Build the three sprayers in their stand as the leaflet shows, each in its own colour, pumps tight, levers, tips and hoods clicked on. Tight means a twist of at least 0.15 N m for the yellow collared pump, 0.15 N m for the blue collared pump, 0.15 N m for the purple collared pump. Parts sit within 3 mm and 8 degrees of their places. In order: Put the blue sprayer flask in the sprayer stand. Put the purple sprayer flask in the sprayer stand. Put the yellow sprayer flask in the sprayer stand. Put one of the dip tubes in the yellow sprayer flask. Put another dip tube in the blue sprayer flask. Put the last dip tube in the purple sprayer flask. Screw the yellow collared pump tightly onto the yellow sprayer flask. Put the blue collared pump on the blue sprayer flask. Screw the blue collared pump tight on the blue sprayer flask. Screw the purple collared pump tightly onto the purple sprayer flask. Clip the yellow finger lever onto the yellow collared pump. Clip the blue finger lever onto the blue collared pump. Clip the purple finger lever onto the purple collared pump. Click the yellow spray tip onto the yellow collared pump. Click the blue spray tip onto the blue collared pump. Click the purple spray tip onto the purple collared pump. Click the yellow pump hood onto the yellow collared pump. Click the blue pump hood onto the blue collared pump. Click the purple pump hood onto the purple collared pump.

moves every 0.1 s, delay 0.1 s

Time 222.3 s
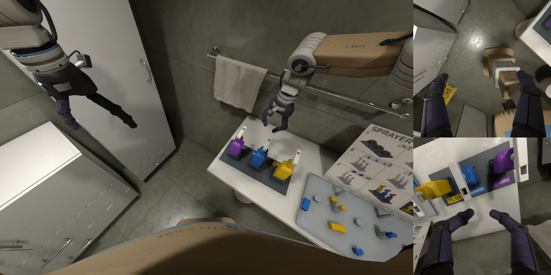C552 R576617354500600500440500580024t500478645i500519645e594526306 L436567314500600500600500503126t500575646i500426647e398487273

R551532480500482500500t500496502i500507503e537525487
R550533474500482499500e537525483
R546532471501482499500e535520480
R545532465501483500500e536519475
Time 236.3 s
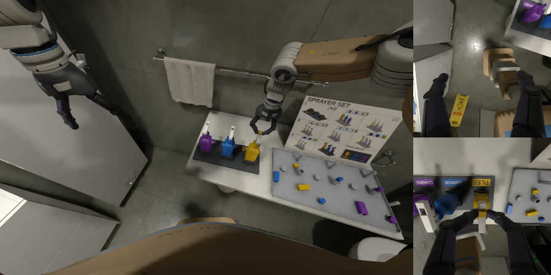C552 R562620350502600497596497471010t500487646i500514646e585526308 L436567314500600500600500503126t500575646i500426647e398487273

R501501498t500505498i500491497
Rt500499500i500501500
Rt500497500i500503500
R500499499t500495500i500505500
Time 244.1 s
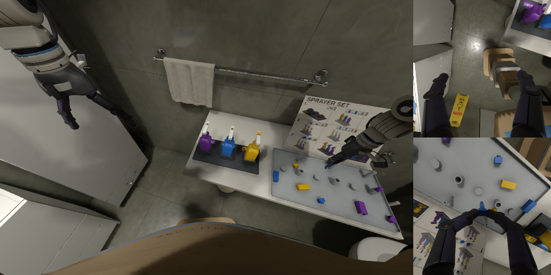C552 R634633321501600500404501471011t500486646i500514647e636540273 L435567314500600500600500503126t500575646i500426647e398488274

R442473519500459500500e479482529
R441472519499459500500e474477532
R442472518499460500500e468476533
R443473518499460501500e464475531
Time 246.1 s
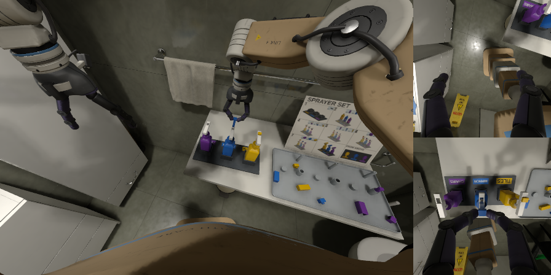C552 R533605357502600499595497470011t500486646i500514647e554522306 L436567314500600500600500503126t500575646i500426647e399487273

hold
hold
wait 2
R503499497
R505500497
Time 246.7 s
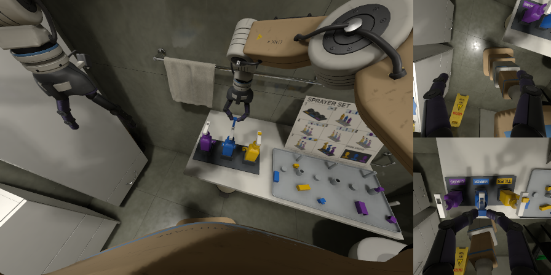C552 R533605357502600499595498469011t500486646i500514647e554522306 L436567314500600500600500503126t500575646i500426647e399487273

hold
hold
hold
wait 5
R501503498501498500500t500511496i500484494
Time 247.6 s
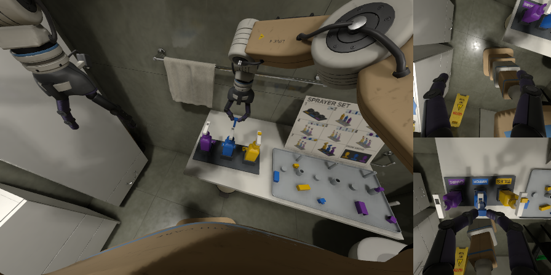C552 R534605357502600499595498469011t500486646i500514647e555521306 L436567314500600500600500503126t500575646i500426647e399487273

R499508498502497500500t500515493i500478490
R500511498501498500500t500516493i500477489
R501512498t500516492i500476488
R502512498e496515502
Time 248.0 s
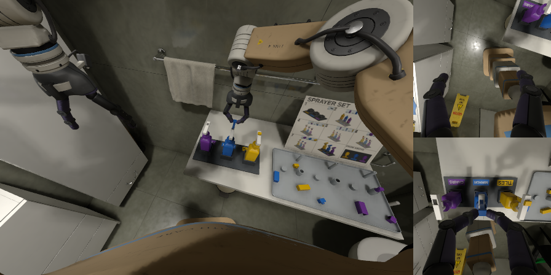C552 R533609357502600500596498472010t500487646i500514646e556523307 L436567314500600500600500503126t500575646i500426647e399487273

R502512498e498516503
R502513498
R501515498
R501515497
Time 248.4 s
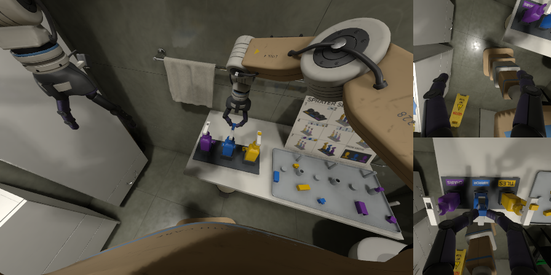C552 R533615357502600500596498472010t500487645i500514646e555528308 L436567314500600500600500503126t500575646i500426647e399487273

R502513498
R502510498
R501507498
R501503497
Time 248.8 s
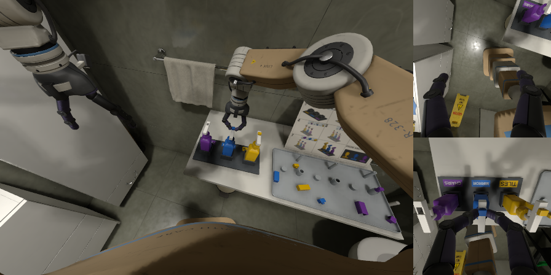C552 R533621358502600500596498472010t500487645i500514646e555532308 L436567314500600500600500503126t500575646i500426647e399487273

hold
R502499497
R502496498
R502493498
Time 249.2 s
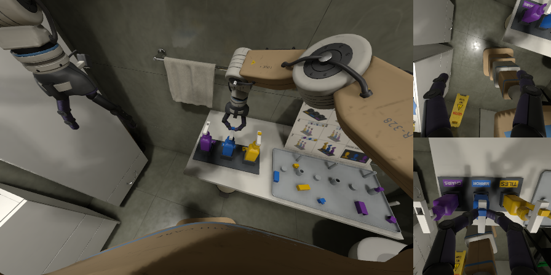C552 R533621358502600500596498472010t500487645i500513646e555533308 L436567314500600500600500503126t500575646i500426647e399487273

R502490497
R501492497
hold
hold
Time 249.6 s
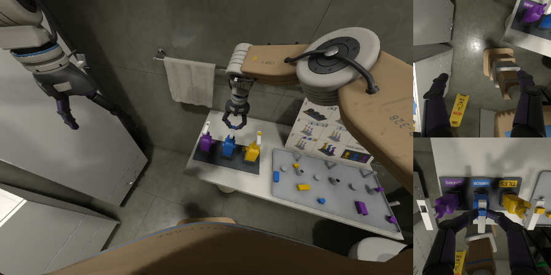C552 R533618358502600500596498472010t500487645i500513646e555531308 L436567314500600500600500503126t500575646i500426647e399487273

hold
R502501497t500520491i500471485
R502504497t500521490i500470484
R502504498
R502503498t500516493i500476489
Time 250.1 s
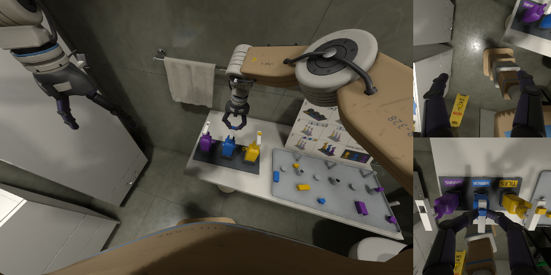C552 R533619357502600500596498472009t500487645i500513646e555531308 L436567314500600500600500503126t500575646i500426647e399487273

Rt500505498i500491497
Rt500499500i500501500
Rt500497500i500503500
Rt500495500i500505500
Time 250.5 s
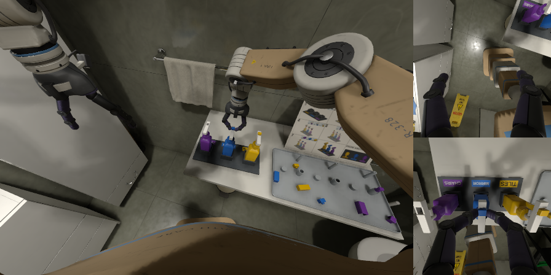C552 R533621357502600500596498472012t500486646i500514647e555532308 L436567314500600500600500503126t500575646i500426647e399487273

Rt500494500i500506500
Ri500504500
Rt500498500
R501497497
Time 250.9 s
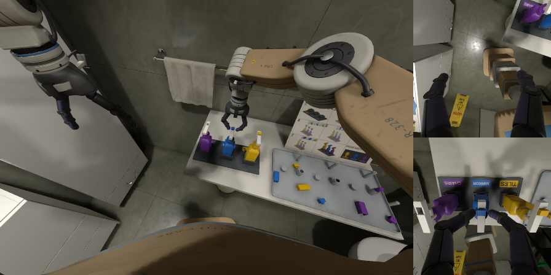C552 R533621357502600500596498472024t500479646i500520647e555532308 L436567314500600500600500503126t500575646i500426647e399487273

R502488497
R505479497500502500500t500499500i500502500
R515478493500508500500
R525485488500515500500
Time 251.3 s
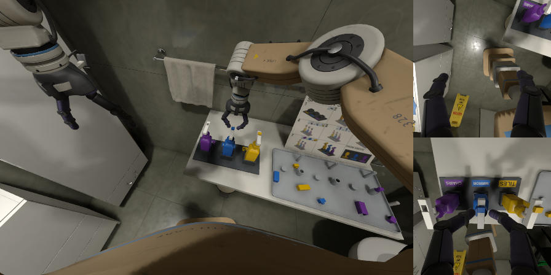C552 R534616357502600501596498471025t500479646i500521647e556529308 L436567314500600500600500503126t500575646i500426647e399487273

R539492484500524500500t500499500
R550496481500531501500
R557498478500535501500
R559500477500536500500
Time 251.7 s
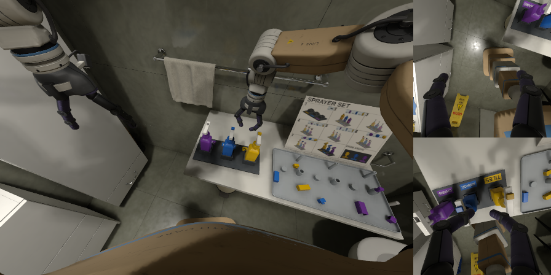C552 R548612352502600501581499442028t500478646i500522647e577524309 L436567314500600500600500503126t500575646i500426647e399487273

R560504477500537500500
R559508477500537500500e551503482
R556513478500536500500e544504480
R556517478500536500500e542510478
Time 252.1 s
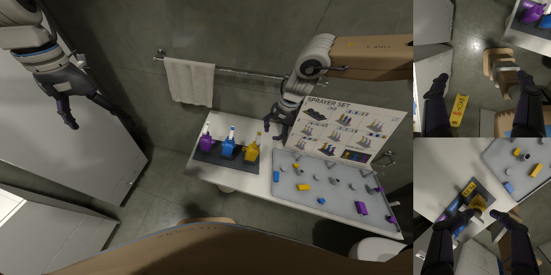C552 R573614343502600501540500408028t500477646i500522647e603525302 L436567314500600500600500503126t500575646i500426647e398487273

R556519478500536500500e539516477
R556519478500536500500e536516475
R555519479500536500500
R555520479500536500500
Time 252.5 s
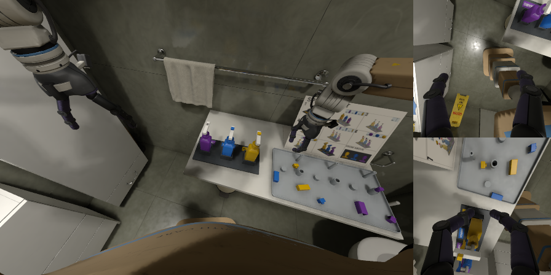C552 R597623334501600500488501401028t500477646i500522647e620530291 L436567314500600500600500503126t500575646i500426647e398488273

R556520479500536500500
R556519478500535500500
R554519479500535500500
R555519478501536500500
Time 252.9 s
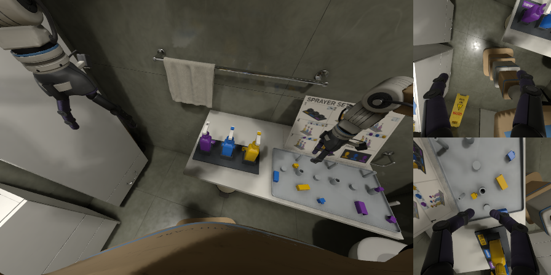C552 R620632326501600500440500420028t500477646i500522647e632536279 L435567314500600500600500503126t500575646i500426647e398487273

R554518479501535499500
R555518479500536499500
R554519480500535499500
R554519479501535499500
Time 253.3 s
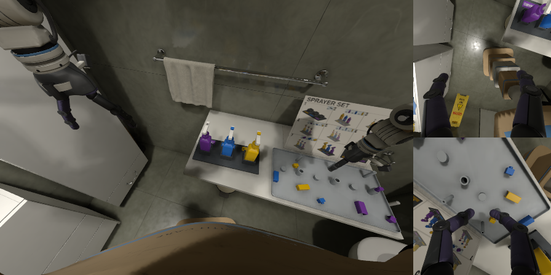C552 R644640317500600499407500462028t500477646i500522647e636542271 L435567314500600500600500503126t500575646i500426647e398488274

R548516481501531499500
R542513484500527499500
R531509488500520500500
R521506491501514499500
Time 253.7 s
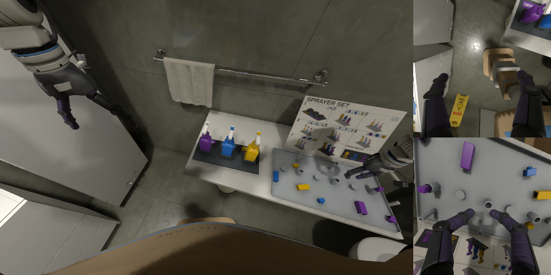C552 R665648309500600499400500508028t500477646i500522647e635549272 L435567314500600500600500503126t500575646i500426647e398488274

R510503495501507499500
R502500498
hold
hold
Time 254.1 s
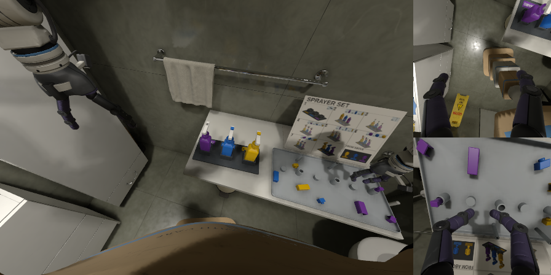C552 R671651307500600500402500521028t500477646i500522647e633554275 L435567314500600500600500503126t500575646i500426647e398488273

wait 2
R497497499
R496497499
R496497499
hold
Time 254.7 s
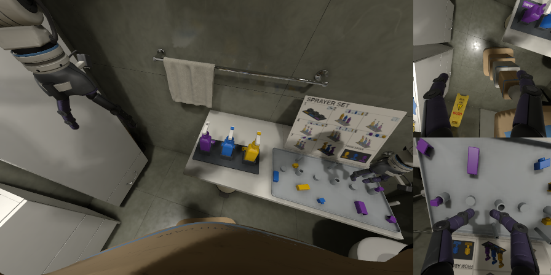C552 R671650307500600500402500521028t500477646i500522647e633553274 L435567314500600500600500503126t500575646i500426647e398488273

hold
R498498498
hold
B502496496
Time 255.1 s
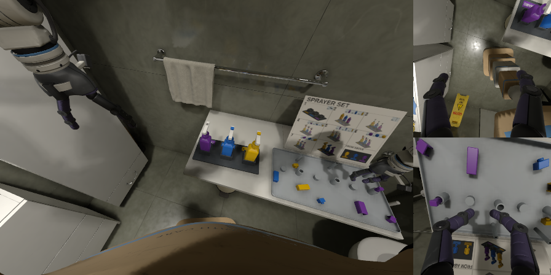C552 R670650307500600500402500521028t500477646i500522647e633553274 L435567314500600500600500503126t500575646i500426647e398488273

B507485488
B513471479
B518461472
B519460471
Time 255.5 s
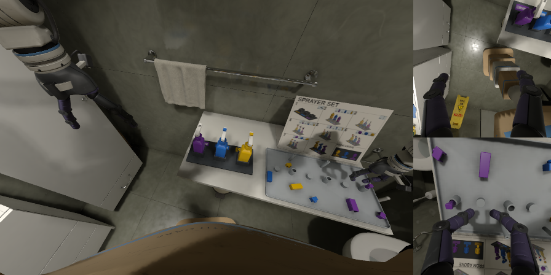C552 R671649308500600500402500521028t500477646i500522647e633553275 L436568315501600500600499503126t500575646i500426647e398488273

B515467476
B509480485
hold
hold
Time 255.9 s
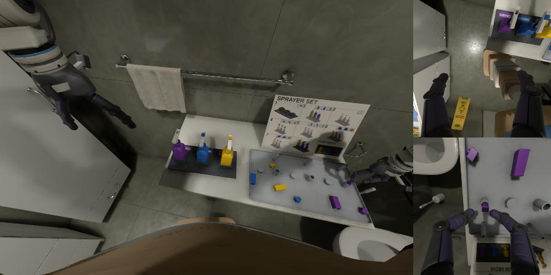C552 R669651307499600500402499520028t500477646i500522647e631552272 L434567313499600500600501503126t500575646i500426647e394488271

hold
hold
hold
hold
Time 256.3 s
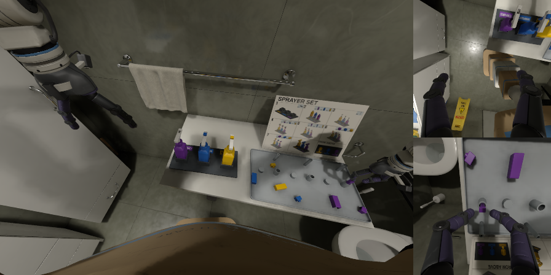C552 R671650307500600500402500521028t500477646i500522647e634553274 L436567314500600500600500503126t500575646i500426647e398488274

hold
hold
hold
R498498499
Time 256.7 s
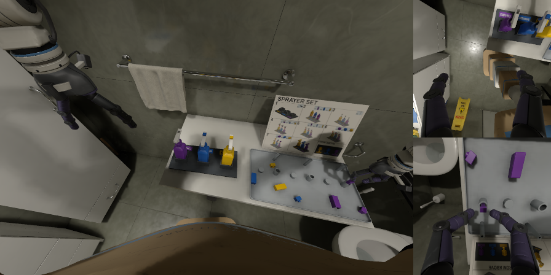C552 R670650307500600500402500521028t500477646i500522647e634553274 L435567314500600500600500503126t500575646i500426647e398488273

hold
R498499501
R497499503
hold
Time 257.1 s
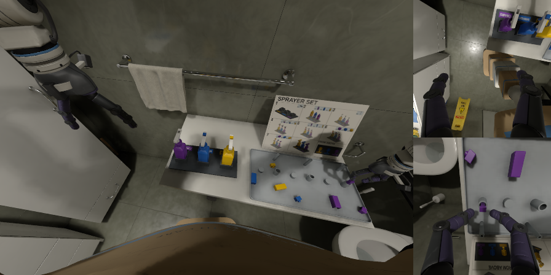C552 R670651308500600500402500521028t500477646i500522647e633553274 L435567314500600500600500503126t500575646i500426647e398488274

hold
hold
R498499499
R498506501500499500500
R498513502
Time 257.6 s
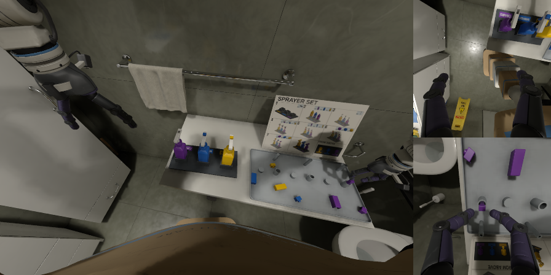C552 R670651308500600500402500521028t500477646i500522647e632554275 L435567314500600500600500503126t500575646i500426647e398488273

R498515501
R498513500
R499507498
hold
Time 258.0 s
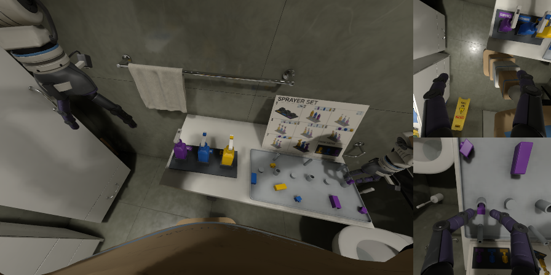C552 R670657310499600500402500520028t500477646i500522647e627561279 L435567314500600500600500503126t500575646i500426647e398488273

hold
R498498499t500505500i500495500
hold
Rt500505500i500495500
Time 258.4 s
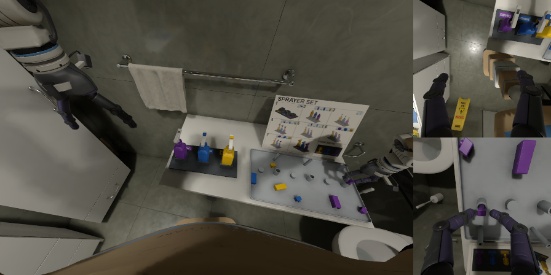C552 R670658310500600500402500520026t500478646i500521647e627562280 L435567314500600500600500503126t500575646i500426647e398488273

Rt500505500i500495500
Rt500505500i500495500
Rt500505500i500495500
Rt500501499i500497499
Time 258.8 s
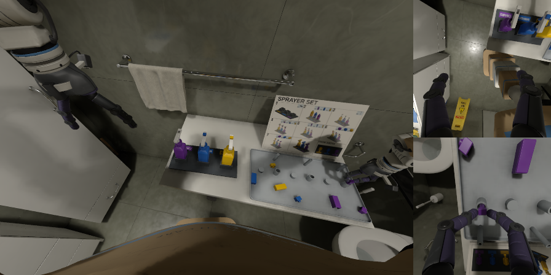C552 R670658310500600500402500520014t500485646i500516647e627562280 L435567314500600500600500503126t500575646i500426647e398488273

Rt500504498i500492497
Rt500507497i500488495
Rt500509496i500487494
Ri500487495
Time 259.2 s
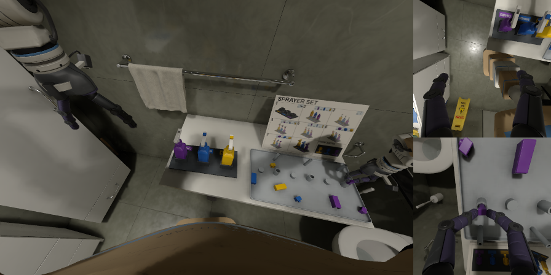C552 R670658310500600500402500520012t500486646i500514647e627562280 L435567314500600500600500503126t500575646i500426647e398488273

R498496498t500509497
R499487498
R498476498
R497467498501499500500
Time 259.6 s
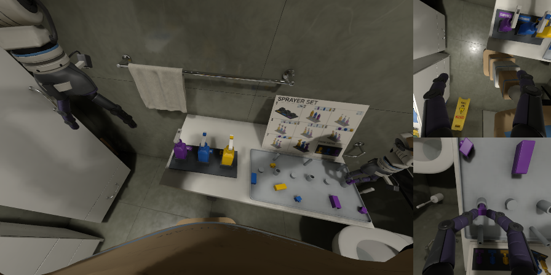C552 R670656310500600500402500520011t500486646i500514646e628560279 L435567314500600500600500503126t500575646i500426647e398488273

R494464499500498500500
R483471502500492500500
R470481506500485500500
R458489510499478501500
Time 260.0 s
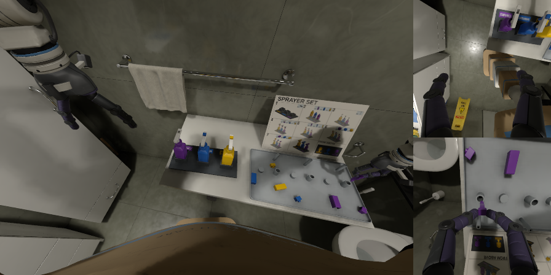C552 R667644311500600501401500514011t500486646i500514646e635548272 L435567314500600500600500503126t500575646i500426647e398488274

R449494513499472501500
R443496515500469500500
R441496515500468501500
R440495515500467501500e491494518
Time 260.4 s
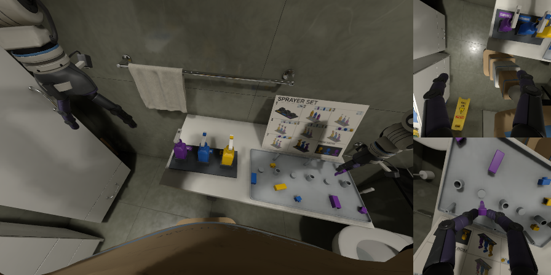C552 R647641316501600500403501476011t500486646i500514646e637544270 L435567314500600500600500503126t500575646i500426647e398488274

R440495515500467501500
R439495516500467501500
R441496515500468501500
R448496513500471500500
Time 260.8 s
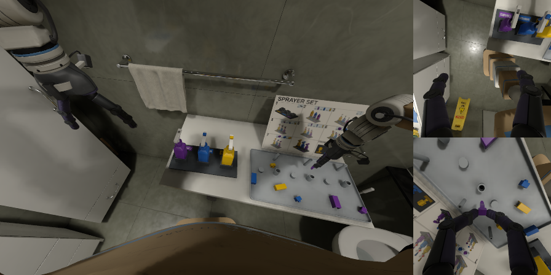C552 R622640324500600500426500433011t500486646i500514646e632542278 L435567314500600500600500503126t500575646i500426647e398487274

R454496511500474500500
R466496508500481501500
R476497505500487501500
R487498502
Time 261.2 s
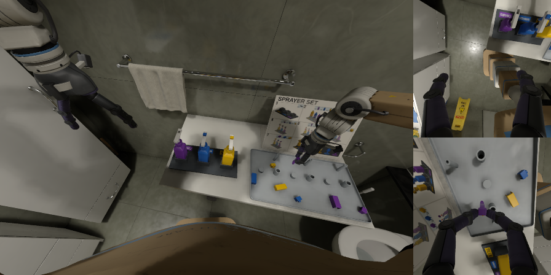C552 R604639329500600500455500411011t500486646i500514646e625542287 L436567314500600500600500503126t500575646i500426647e398487273

R496499500500498500500
hold
hold
hold
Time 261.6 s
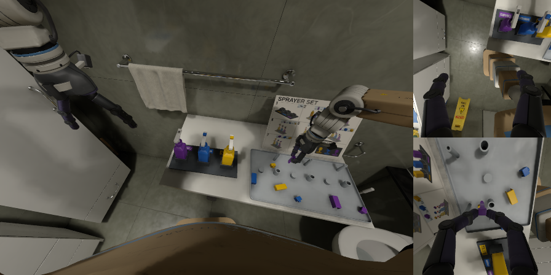C552 R600639330500600500461500408011t500486646i500514646e623542289 L436567314500600500600500503126t500575646i500426647e398487273

hold
hold
R500498500
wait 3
B500500504
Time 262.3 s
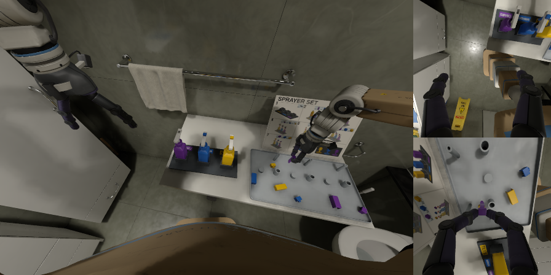C552 R601639330500600500461500408011t500486646i500514646e623542289 L436567314500600500600500503126t500575646i500426647e398487273

B501502515
B502504530
B503505544
B504507557
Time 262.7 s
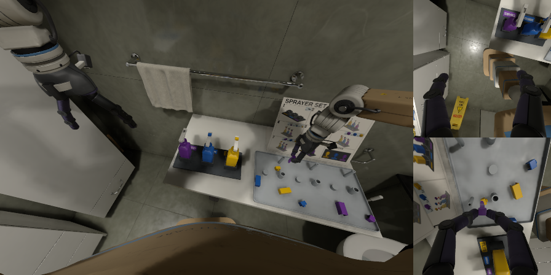C552 R600639330500600500461500408011t500486646i500514646e624542287 L435567314500600500600500503126t500575646i500426647e399487275

B504508566
B504508571
B504509572
B504509567
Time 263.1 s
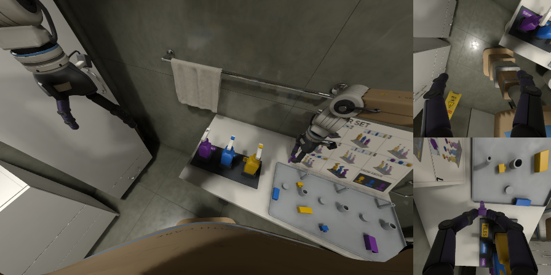C552 R601639330500600500461500408011t500486646i500514646e625542286 L435567314500600500600500503126t500575646i500426647e400487276

B504507560
B503505547
B502504534
R501499498 B501502517
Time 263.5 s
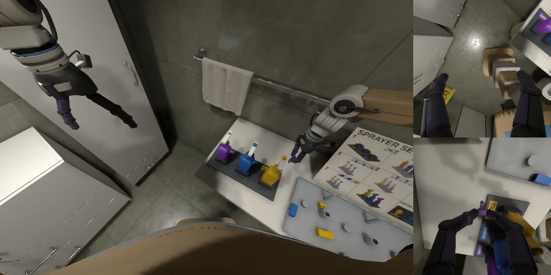C552 R601639330500600500461500408011t500486646i500514646e625542287 L436567314500600500600500503126t500575646i500426647e399487274

hold
hold
hold
hold
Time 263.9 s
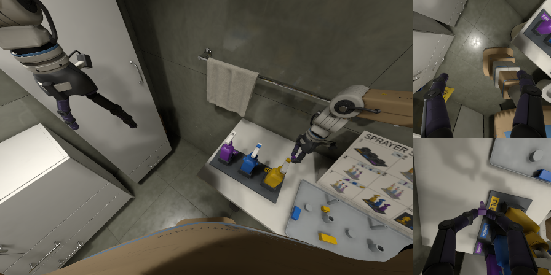C552 R601639330500600500461500408011t500486646i500514646e623542289 L436567314500600500600500503126t500575646i500426647e398487273

hold
R494489502500497500500
R489478507500493500500
R480469513500488500500
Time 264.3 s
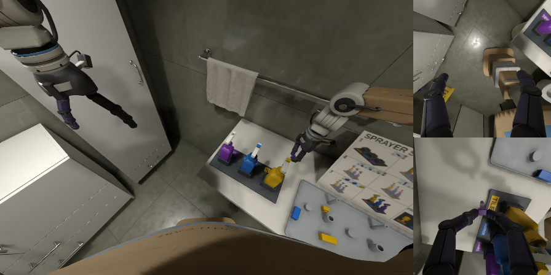C552 R599636331500600500463500407011t500486646i500514646e623541289 L435567314500600500600500503126t500575646i500426647e398487273

R471464518500483500500
R460466522500478499500e464475526
R453471524500473499500e456476528
R447473524500470499500e449480527
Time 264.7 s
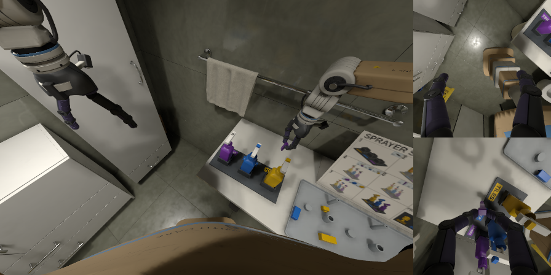C552 R586623340500600500490500400011t500486646i500514646e615533296 L435567314500600500600500503126t500575646i500426647e398487273

R446475520500470499500
R445475516500470500500
R443475513500469500500
R443476508500469500500
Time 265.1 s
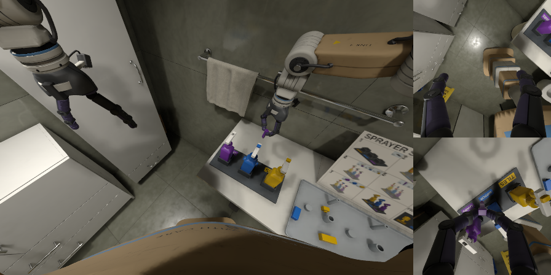C552 R563612348501600500534499406011t500486646i500514646e594525306 L436567314500600500600500503126t500575646i500426647e399487273

R442477505500469500500
R448483501500473500500
R454489498501477500500
R466497497501483500500
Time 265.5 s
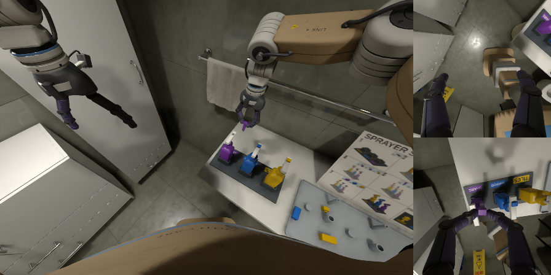C552 R540604351502600500570499429011t500486646i500514646e572520308 L436567314500600500600500503126t500575646i500426647e399487273

R478502497500488500500
R490503497
R498501498500498501500
R501499498
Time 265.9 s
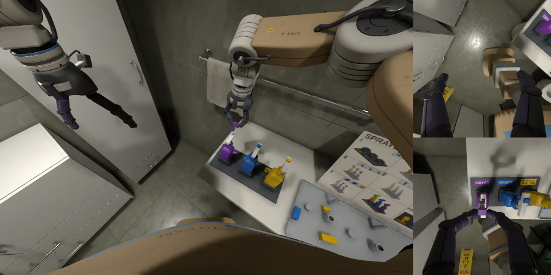C552 R531605350502600500580498440011t500486646i500514646e562520307 L436567314500600500600500503126t500575646i500426647e399487273

hold
hold
hold
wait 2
R503500497
